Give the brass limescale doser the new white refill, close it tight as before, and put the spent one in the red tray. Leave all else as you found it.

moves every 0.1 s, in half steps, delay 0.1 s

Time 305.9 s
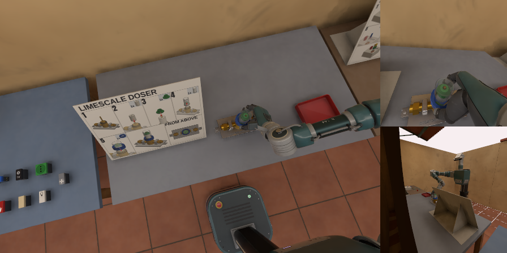C574 R552688310459590512530500595050t514514624i523578625m506579625r490543556l478541551e639611291

R497502493500538498500
R495504495500536500500
R497504495500528500500
R497502495500520500500
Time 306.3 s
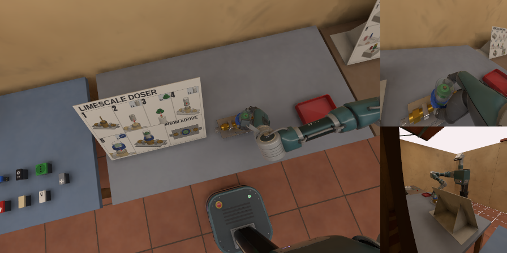C574 R552688309464590523553500585049t515514624i523579625m506579625r490543556l478541551e631616293

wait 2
Rt502529494i498485497m500487497
Rt501512498i499494499m500495499
Rt500499500i500501500m500501500
Rt500499500i500501500m500501500
Rt500499500i500501500m500501500
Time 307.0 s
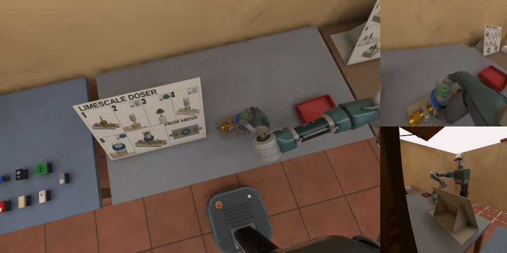C574 R551688309466591525558500581053t515512624i523580625m506580625r490543556l478541551e628618294

Rt500498500i500502500m500502500
Rt500496500i500504500m500504500
R498500498t500491500i500510500m500510500r500498504l500499504
Rt500491500m500510500r500499504l500499503
Rt500495500i500505500m500505500r500499507l501498506
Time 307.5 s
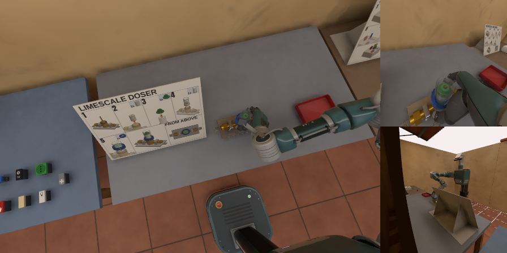C574 R551688309466591525558500581068t515506624i523588625m506588625r490541558l478541553e628618294

Rr500499505
Rr500499505l501499504
Rr500500502
R498498498500494500500r500500501
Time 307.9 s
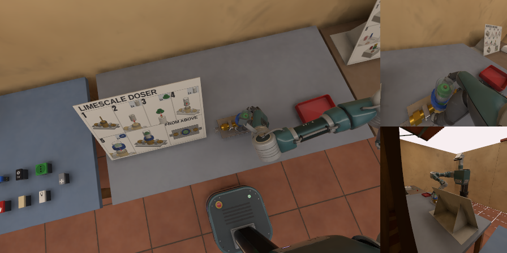C574 R551688309466591525558500581074t515502624i524591625m506591625r490540565l479539559e628618294

R498494500500486502500r500500501
R500494500502476502500
R500498500504468503500
R500500500502462502500
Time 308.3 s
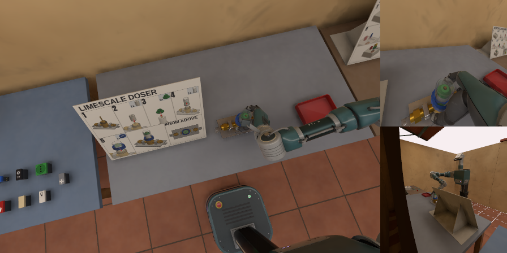C574 R551688310461590520545500589074t515502624i523591625m506591625r490540566l479539559e634617293

R502500500501462504500e553486486
R500500500501462504500
R500500500501462504500
R500500500501462504500
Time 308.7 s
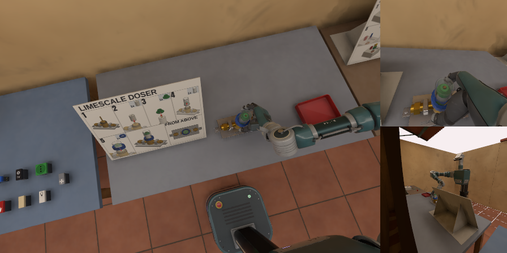C574 R551688310455589508518500598074t515502624i523591625m506591625r490540566l479539559e644614290

R500500500501462504500e541490482
R500498502499462504500
R500498502499462504500
R500498502499462504500
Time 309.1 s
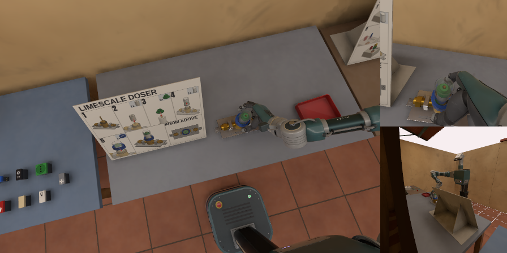C574 R551688310452588497494500600074t515502624i523591625m506591625r490540566l479539559e650612287

R500500502499462504500e520478489
R500500502499462504500
R498500502499462504500
R498500502499462504500
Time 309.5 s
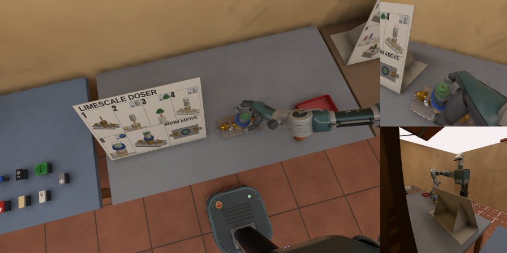C574 R551688310453586481463500593074t515502624i523591625m506591625r490540566l479539559e655607284

R498500500499462504500
R498498500497462504500
R496498501498462502500
R495496503500464502500
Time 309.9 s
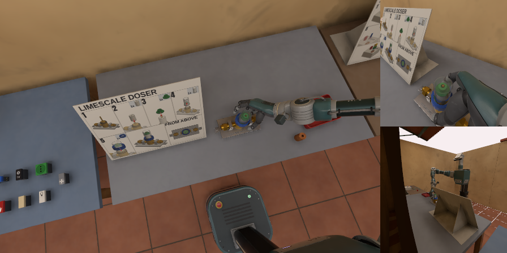C574 R551688310457585469442500581074t515502624i523591625m506591625r490540566l479539559e650600285

R496498501497464504500e456472509
R498500500498464502500e470498510
R500502498498462500500e474506510
R496500499500462500500e474514512
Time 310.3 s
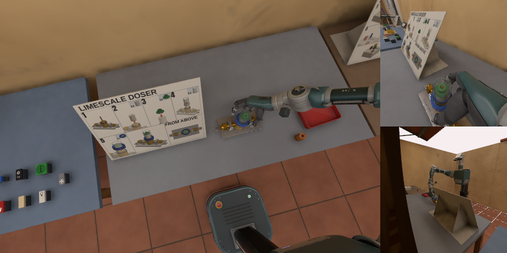C574 R551688310465584458422500563074t515502624i523591625m506591625r490540566l479539559e641593288

R494498499500462500500e476520512
R494500499500462500500e478522511
R496498499500462500500e478526511
R494500497500462500500e476532512
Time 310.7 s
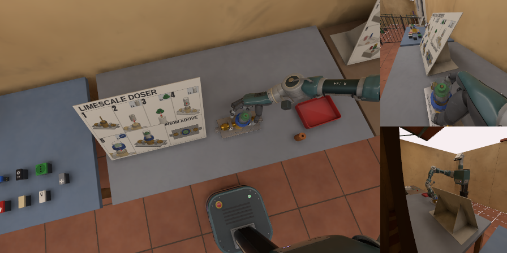C574 R551688310478584450408500539074t515502624i523591625m506591625r490540566l479539559e636596290

R494498499500462500500e476536512
R494498499500462500500e474534510
R494500499500464500500e474540510
R494500497500462500500
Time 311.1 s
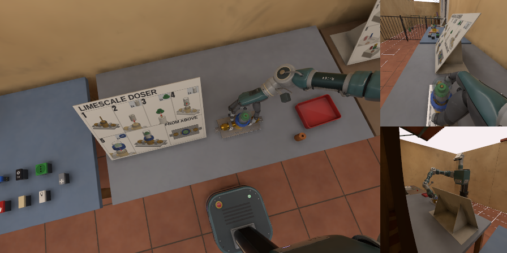C574 R551688311493584446401500512074t515502624i523591625m506591625r490540566l479539559e630602292

R496498497500462500500e466540509
R494498497500462500500e463538506
R496500497500462500500e461538504
R494498497500462500500
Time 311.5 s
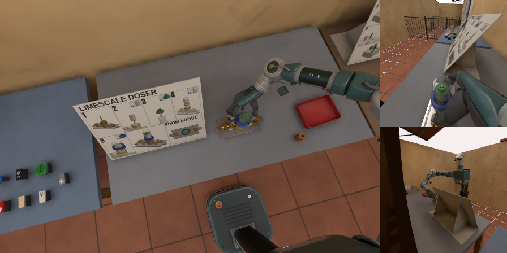C574 R551688311508584446401499485074t515502624i523591625m506591625r490540566l479539559e624610294

R495498495500462498500
R495500495500462498500
R495500495500462500500
R495500495500462500500
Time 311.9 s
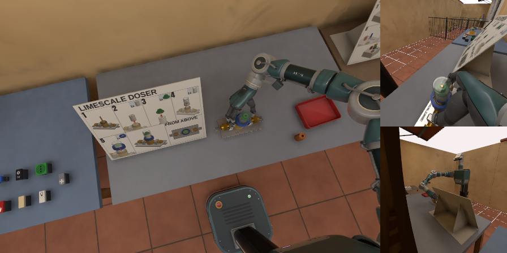C574 R551688311523584450409500458074t515502624i523591625m506591625r490540566l479539559e613614295

R495500495500462500500e449538492
R497500495500466500500
R499500496500474500500
R499498496502484498500
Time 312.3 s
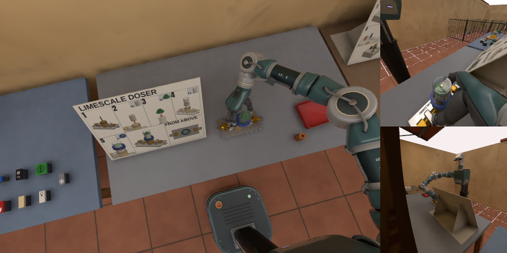C574 R550688311535584458424499435074t515502624i523591625m506591625r490540566l479539559e601620294

hold
R499498496500498500500
hold
Rt500501500i500499500
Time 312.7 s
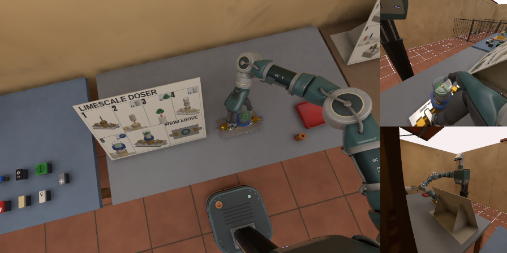C574 R550688311536584459426499433073t515503624i523591625m506591625r490540566l479539559e600621293

hold
Rt500509501i500495501m500496500r500500499
Rt500503500i500497500m500497500r500499500
Rt500505500i500497500r500500499
Rt501513499i500493500m500493499r500500498l500501498
Rt500502500i500498500m500498500r500501500l500501500
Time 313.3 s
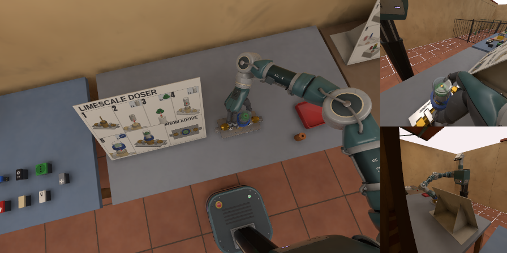C574 R550688310536584459426499433065t515508625i523587625m506588625r490540566l479539559e600621293

Rt500509500i500494500m500494500r500500499l500500499
R499500496t501519497i499491499m500491499r500500497l500500498
Rt502529494i499486498m499486497r500500497
Rr500500497l501501498
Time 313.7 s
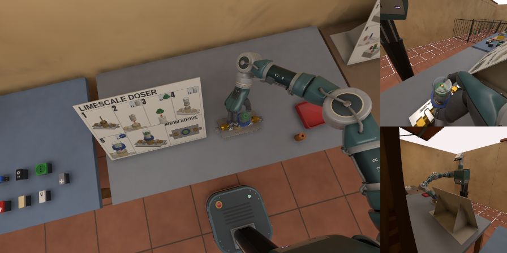C574 R551688311536584459426499433051t515515624i523581625m506581625r490540563l478540557e600621293

R499498496500506500500t502531492i499482497m500484497r500500497l501501498
R499498496500512500500l501501498
R498498498500522500500r500501497l500500498
R500498498500532500500t502532492l500500498
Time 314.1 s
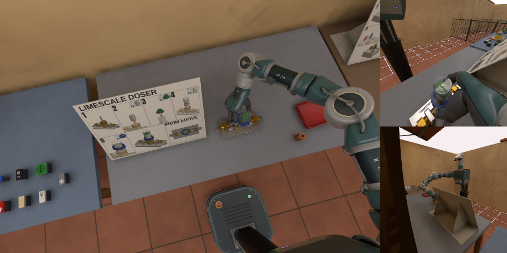C574 R551688310534584457422500437050t515515624i524579625m507580625r490541560l479541554e603620294

R502498498500538500500
R502498498500540500500i498485498r500501498l500501498
R502498498500540500500
R502498498500538500500
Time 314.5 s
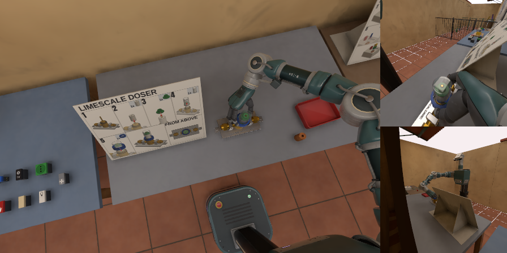C574 R551688310524584451410500457050t515515624i524579625m507579625r490541558l479541552e613618295

R500498498500538500500t504533491i498484497r499501499
R502498498500538500500
R502498498500538502500
R502498498500538500500
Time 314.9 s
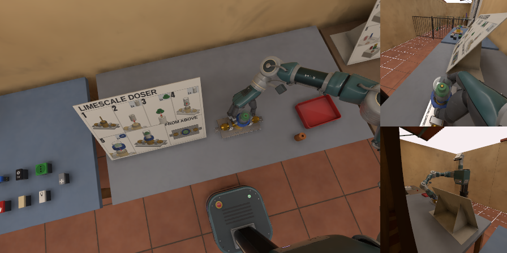C574 R551688310507584446401500487050t514515624i524579625m507580625r490543556l478542551e628614294

R503498496502540500500
R503498496502540500500
R503498496500538500500
R502498498500538500500
